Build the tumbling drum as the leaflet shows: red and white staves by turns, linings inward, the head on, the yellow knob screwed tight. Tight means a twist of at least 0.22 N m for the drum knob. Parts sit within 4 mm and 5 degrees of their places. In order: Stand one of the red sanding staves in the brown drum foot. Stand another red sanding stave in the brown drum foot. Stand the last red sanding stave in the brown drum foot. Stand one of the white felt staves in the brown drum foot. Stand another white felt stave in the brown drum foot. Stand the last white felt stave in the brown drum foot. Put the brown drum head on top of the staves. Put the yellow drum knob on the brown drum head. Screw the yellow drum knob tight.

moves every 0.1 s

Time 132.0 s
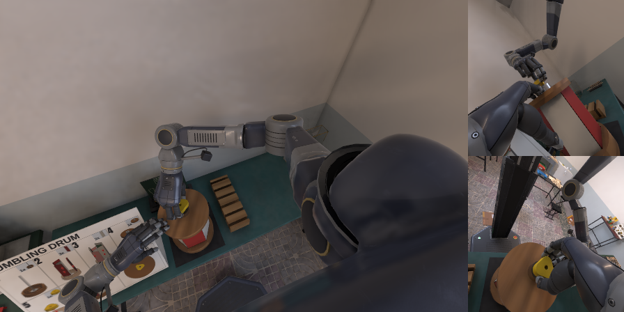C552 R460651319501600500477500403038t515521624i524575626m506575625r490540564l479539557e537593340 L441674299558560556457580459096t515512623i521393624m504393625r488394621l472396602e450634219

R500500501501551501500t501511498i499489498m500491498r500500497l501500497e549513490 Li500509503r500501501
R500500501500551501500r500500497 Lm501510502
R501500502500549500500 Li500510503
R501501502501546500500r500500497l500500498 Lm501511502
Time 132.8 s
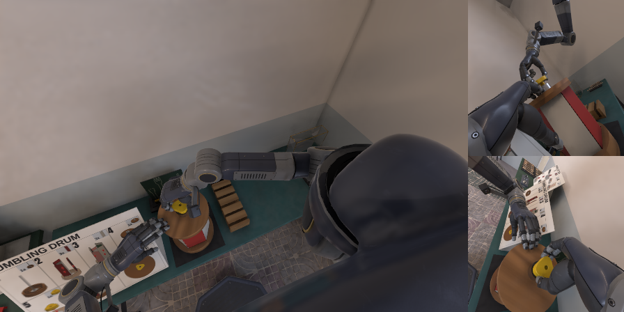C552 R459651319500600500401500511037t515522624i525574625m506573625r491540558l479539552e562608325 L441674299558560556457580459096t515512623i521393624m504393625r488394622l472396602e450634220

R502500501501551500500 Lm500512502
R501500501501552500500i497490498r499501499l500501499
R502500501501551500500 Li499511503
R502500501501549500500e459519475 Lr501500500
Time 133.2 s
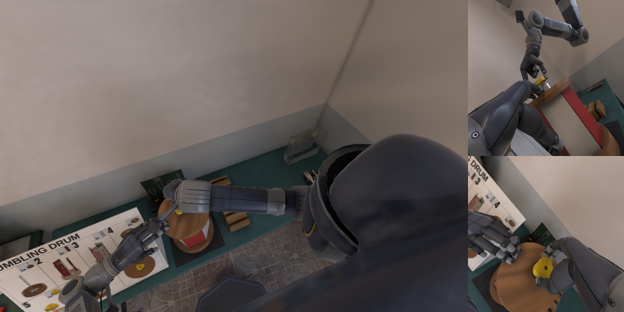C552 R459651319499600500437500578037t516522624i525574625m506573625r490541557l479541551e551625306 L441674299558559556457580459096t515512623i521394624m504393625r487393622l472396602e450634220

R503500500501543499500r500502499l500501500e461507494
R503500499501529499500
R502500499500516500500
R502500499500510500500 L502505499m500513501
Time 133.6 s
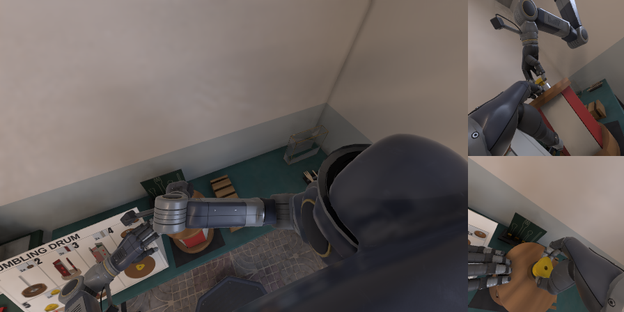C552 R460651319499600500479500598037t516521624i525574625m506572625r490543556l478542551e539627304 L442674299558559556457580459096t515512623i521394624m504393625r488393622l472396602e451634219

R503500499500509499500
R502500499500509499500 Li499511503
R502500499500508499500 Lm500512502
Rt498512497m500494498
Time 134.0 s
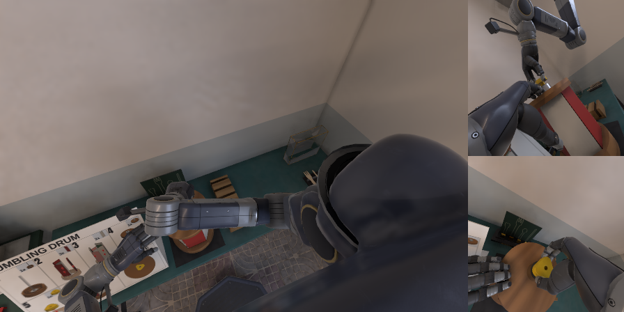C552 R460651319500600500492500600037t517521624i525574625m506572625r490543556l478542551e535627304 L441673299558559556457580459096t515512623i521394624m504393625r488393622l472396602e451634219

R502500499500501500500
hold
Li500511503m500513502
R501500500500500500500
Li500512503
hold
Li499513503
Rt499509499i499493499m500496499 Li499514503
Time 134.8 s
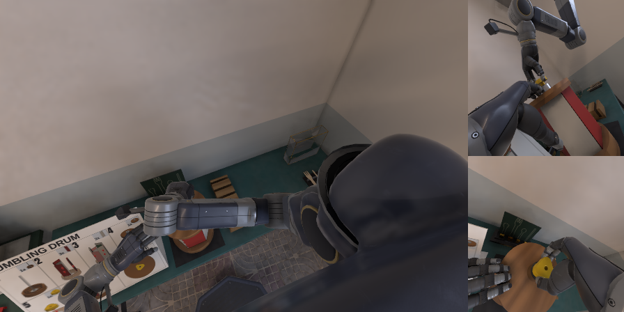C552 R459651320499600500493500600037t516521624i524574625m506572625r490543556l478542551e535627304 L441673299558559556457580459096t515512623i521395624m504394625r488393622l472396602e450634219

R502500499500499499500t500503500i500498500m500499500
R503500498500498499500t500499500i500501500m500501500
R502500498500496499500t500498500i500502500m500502500 Li499514503
R502500498500492499500t499497500i499503500m500503500
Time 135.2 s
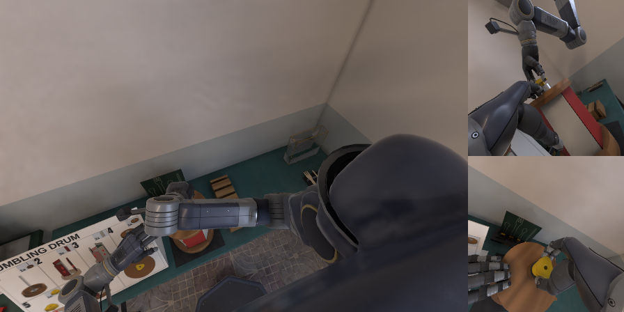C552 R460651319500600500489500599041t517519624i525577626m506574625r490543556l478542551e535627304 L441673299558559556457580459096t515512623i521395624m504394625r488393622l472396602e450634219

R502500498500482499500t499496500i499503500m500504500 Li499515504
R501501499500472500500t499488500i499512500m500514500r500500503l500498504 Li500514503m500512501
R500500500499463500500t499487500i499514499m500518499r500499504l500499503
R500500499499457500500i499510499r500498507l501498506
